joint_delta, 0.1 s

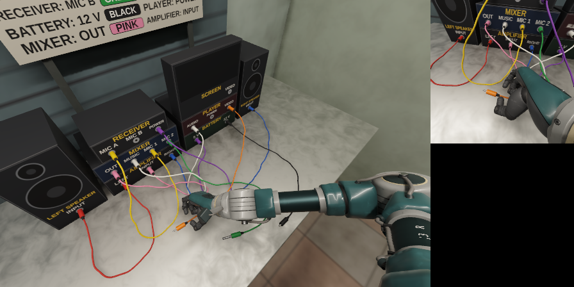R joints 59 43 -102 118 -152 30 -100, 369 67 33, -27 45 -85, 86 51 0, 13, tips 17 27 107, 17 67 108, 7 44 74, -10 40 66, -22 39 59. Torso joints 711. Base. Camera 132 -7 651, 67 -3 -74, -5 -100 0

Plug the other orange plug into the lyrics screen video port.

R475478511487476511509499t499500500i500500500m500500500r500499499l500500500 B500500500
